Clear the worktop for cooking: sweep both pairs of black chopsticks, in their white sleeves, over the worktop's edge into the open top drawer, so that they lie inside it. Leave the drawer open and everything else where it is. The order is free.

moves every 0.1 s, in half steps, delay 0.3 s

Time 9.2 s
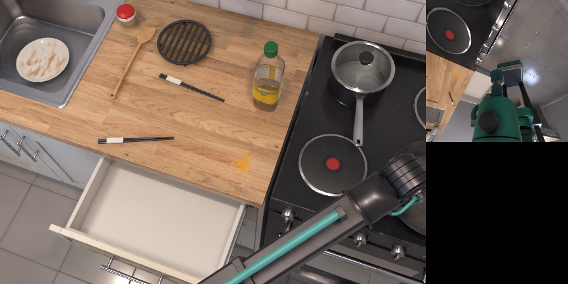C564 R574750330500600500542500409040e553709319

hold
R493500503
R480502509500498500500
R457506521500494500500
R433510532500490500500
R416514542500488500500
R406516546500488500500
R402518548500486500500
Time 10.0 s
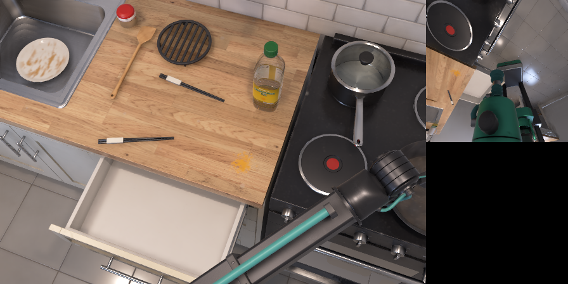C564 R565751335500600500546500411040e545711322

R402520548500486500500
R402522548500486500500
R401524550502486501500
R402524548502486501500
R401526550500486500500
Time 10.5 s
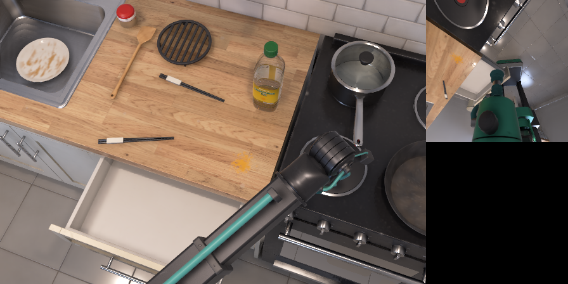C564 R539757347501600500557499418040e520716333

R402526548500486500500
R402528548499486502500
R405530547499486502500
R405532547502486501500
R402532548502486501500
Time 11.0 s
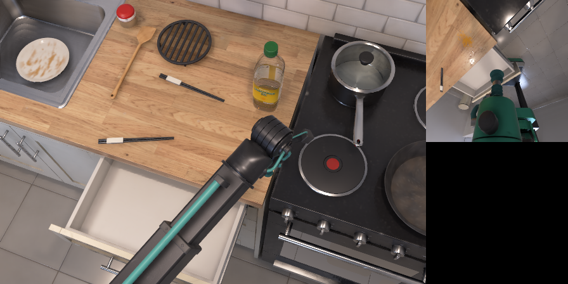C564 R512764360500600500567500426040e496722343

R404532546500488500500
R405534547500488500500
R405536547500486500500
R404536546502486501500
R406536546502486501500
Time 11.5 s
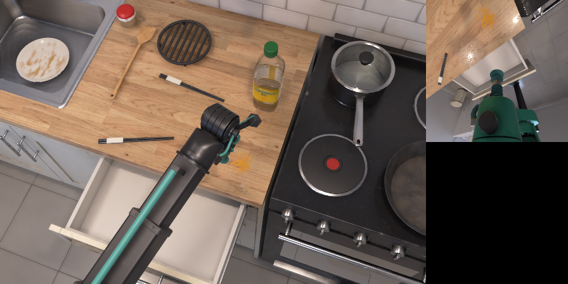C564 R486772373500600500576499435040e472730353

R406538546500486500500
R405540547500486500500
R409540545499486502500
R406542546501486503500
R409542545502486501500
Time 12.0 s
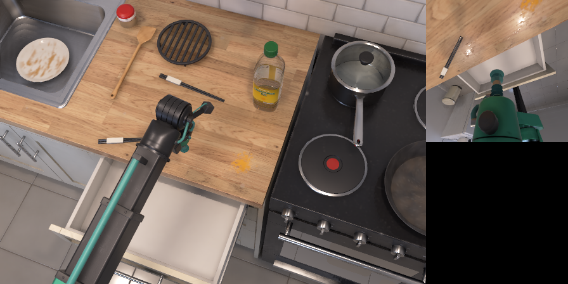C564 R460783385501600500584499445040e449739363

R409544545500486500500
R409546545500486500500
R406548546500486500500
R412544544502488501500
R419544540502488501500
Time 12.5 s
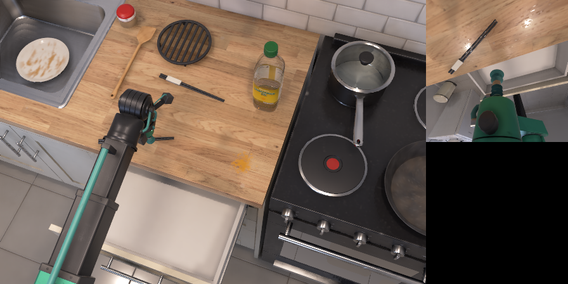C564 R435795397500600500590500457040e428750374

R435536533500490500500
R450528524500492500500
R467518515
R478514510501496503500
R486510508
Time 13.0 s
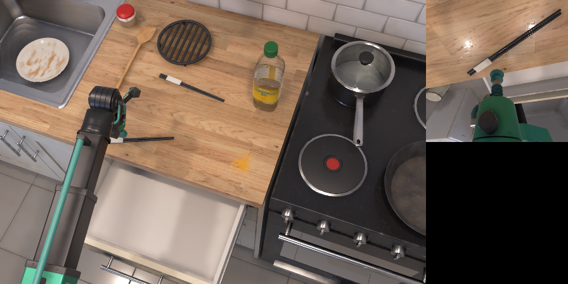C564 R415806407501600500594499466040e410759383

R492506505500498500500
R496502502
hold
hold
R501502498
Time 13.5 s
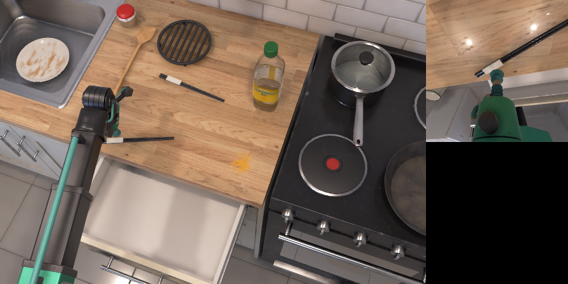C564 R411808409500600500595500468040e407761384

R499510497
R500522496
R502536497
R502544497
R501538498
R500524500
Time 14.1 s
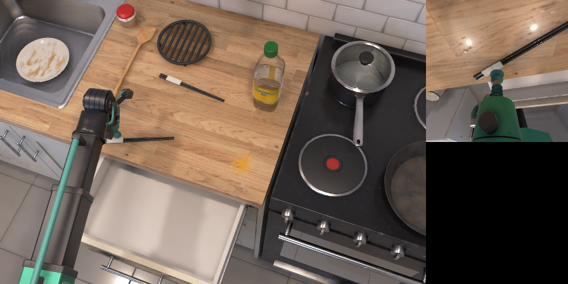C564 R412813408500600500595500468040e407765384

R500510500
hold
hold
R508500495500504500500
R515500491500508500500
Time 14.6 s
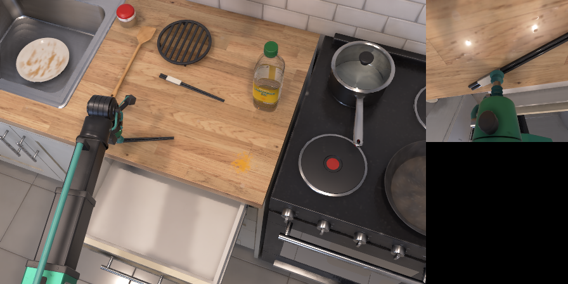C564 R412818408500600500595500468040e407770383

R528500482500516500500
R541502476500524500500
R549502469500530500500
R547500465500530500500
R530500459500524500500
R508500456500516500500
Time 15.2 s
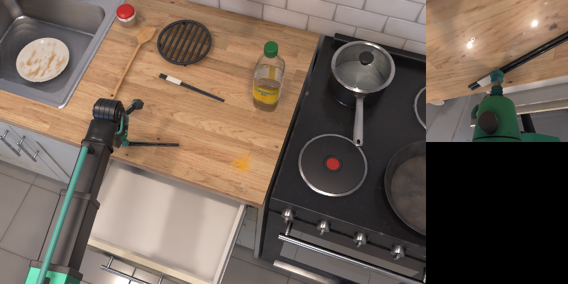C564 R419818404500600500589500455040e415770379

R493500451
R485500448
R480498448
R483492452
R486484466
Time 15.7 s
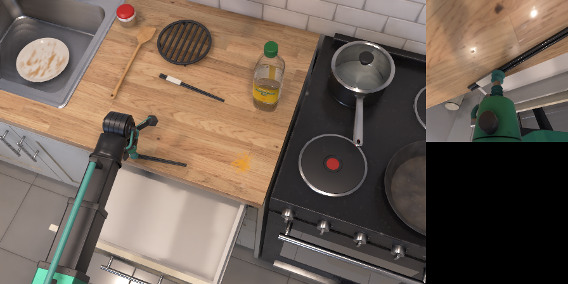C564 R423818392500600500581500442040e416770366

R493480481
hold
R501496498
hold
R500500500
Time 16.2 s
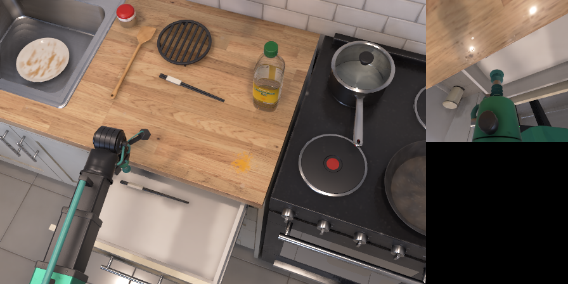C564 R419815383500600500581500442040e413767358

R499498502
R502490508
R509478520
R522468541
R531462564
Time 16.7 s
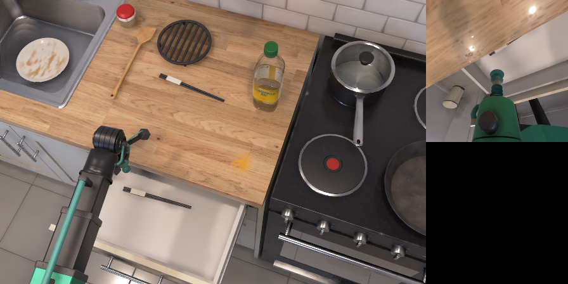C564 R419814383500600500581500442040e414767359

R539464585
R545474595
R548484602500498500500
R547490604
R547494604
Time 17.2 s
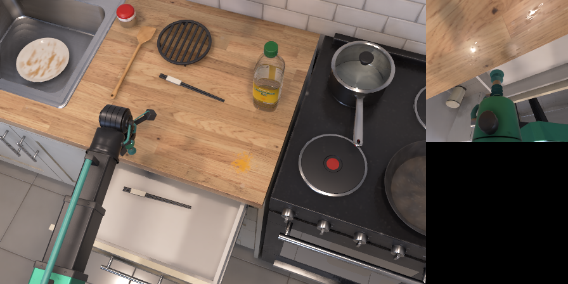C564 R426806399500600500581500442040e422759378

R547498599
R548502602
R548506602
R547508599500498500500
R545508598
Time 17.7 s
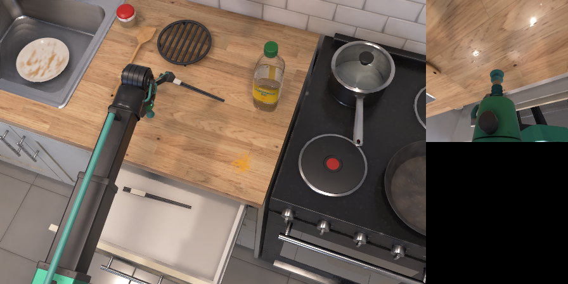C564 R439804427500600500582500443040e434758406

R538510584
R531510568
R524508550
R519504535
R509502520
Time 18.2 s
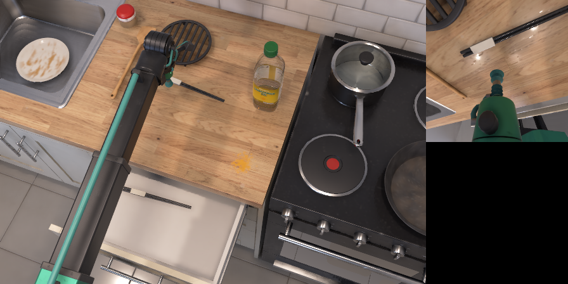C564 R450807452500600499582500443040e444760430

R504500509
R501500503
hold
hold
R501510498
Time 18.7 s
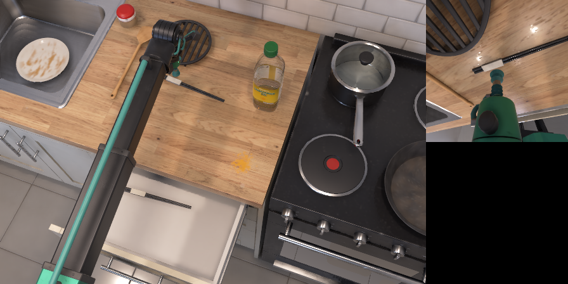C564 R453808459500600500582500443040e446760436

R500524496
R501540494
R502548497
R501540498
R500524500
R500510500
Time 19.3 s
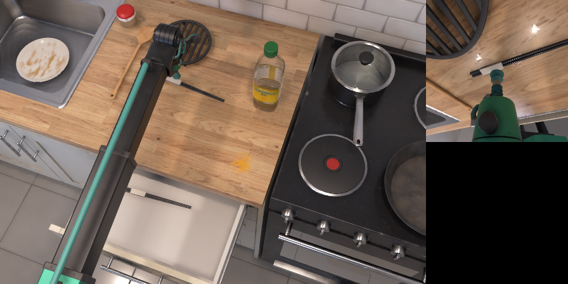C564 R454814458500600500582500443040e446767435

hold
R500502500
hold
R499502497
R497502489
R495500474
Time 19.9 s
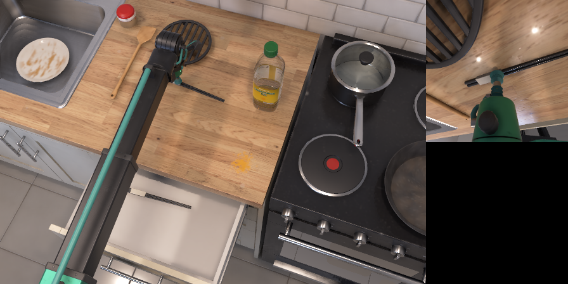C564 R454818458500600500582500443040e446770435

R490500452500498500500
R485500430
R483502417
R482502411
R482500411500498500500
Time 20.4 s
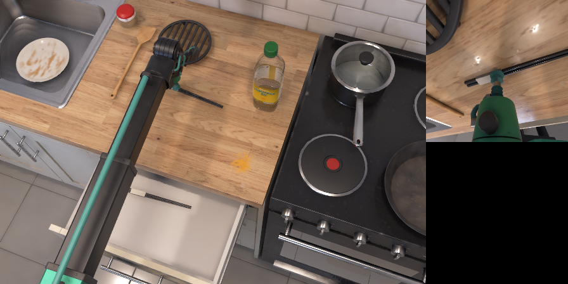C564 R452818449500600500583500444040e444770425

R483500412
R483502412
R481502413
R479500412500498500500
R479500412
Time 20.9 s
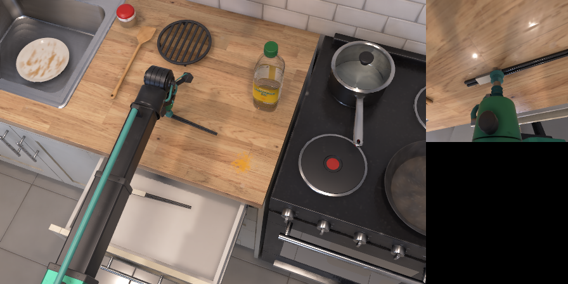C564 R447818425500600500583500445040e439770401

R478500414
R474502416
R475502426500498500500
R479500435
R482500445
